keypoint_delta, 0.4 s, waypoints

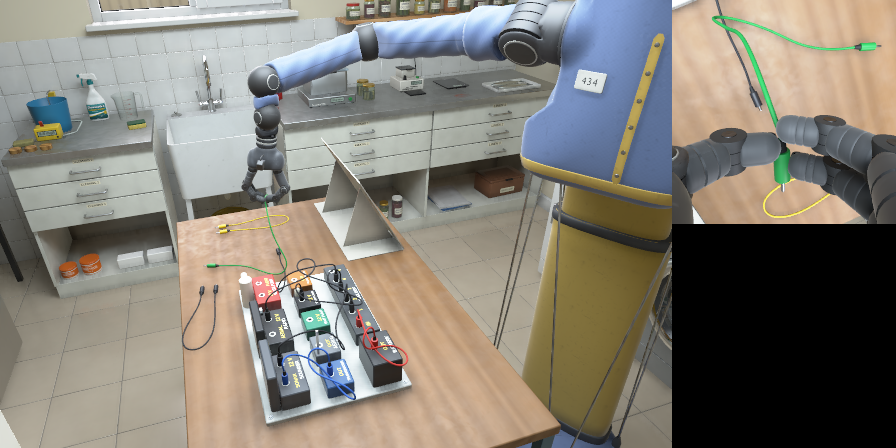R -244 681 1351, -13 99 -6, -98 -11 16, 0, tips 0 -14 158, 15 4 160, -15 14 161. Base. Camera 871, -2 50 87, 100 3 0

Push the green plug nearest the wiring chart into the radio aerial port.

R478459467486499494496499494t500506497i500496497m500493497 B500500500
